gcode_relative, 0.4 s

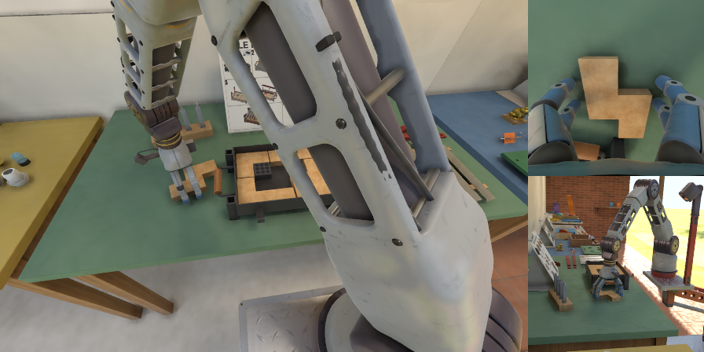R 731 350 20, 0 -1 -100, 95 32 0, 114, tips 19 -66 147, 18 65 147, -18 65 147, -18 -65 147. Base. Camera 308 179 503, 65 -9 -76, -14 -99 0

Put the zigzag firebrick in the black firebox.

G91 G1 X3.7 Y-7.0 Z-2.1 A0.0 B0.0 C-0.5 S113.6
M100 (thumb) 0.0 0.9 0.0
